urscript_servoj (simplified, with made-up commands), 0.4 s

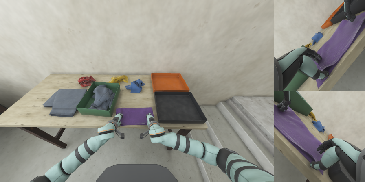R joints 28 32 -62 111 9 -87 101, 430 -82 820, 30 2 -95, 95 5 30, 39, tips 13 13 104, 18 65 106, 3 65 105. L joints 11 27 -39 114 7 -68 65, 432 116 820, 28 -5 -96, -94 16 -29, 40, tips 13 -13 104, 18 -66 106, 3 -65 105. Torso joints 293. Base. Head 0 40. Camera 115 0 1429, 71 0 -70, 0 -100 0
right: servoj([0.4874, 0.5646, -1.0783, 1.9459, 0.1547, -1.5193, 1.7599])
right: rq_move(131)
right: set_thumb([0.013, 0.013, 0.104])
right: set_index([0.018, 0.065, 0.106])
right: set_middle([0.003, 0.065, 0.105])
left: servoj([0.1847, 0.4728, -0.6871, 1.9827, 0.1283, -1.1950, 1.1398])
left: rq_move(129)
left: set_thumb([0.013, -0.013, 0.104])
left: set_index([0.018, -0.066, 0.106])
left: set_middle([0.003, -0.065, 0.105])
set_torso([0.293])
set_base([0.000, 0.000, 0.0000])
set_head([-0.0002, 0.6988])

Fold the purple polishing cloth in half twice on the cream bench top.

right: servoj([0.4845, 0.6397, -1.0726, 2.0863, 0.2291, -1.5572, 1.7251])
right: rq_move(127)
right: set_thumb([0.013, 0.013, 0.105])
left: servoj([0.1764, 0.5239, -0.6923, 2.0967, 0.1994, -1.2492, 1.1094])
left: rq_move(127)
left: set_thumb([0.013, -0.012, 0.104])
